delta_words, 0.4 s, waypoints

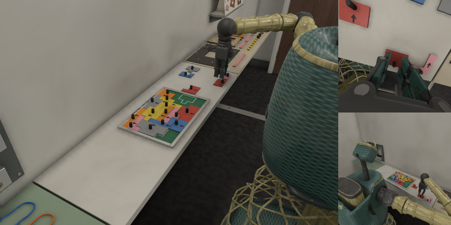R 266 596 1219, -1 100 -1, 48 1 88, 28. Camera 657, 0 57 82, 100 -1 0

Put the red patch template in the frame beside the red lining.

R right 2 down 7 away 3 tipaway 1
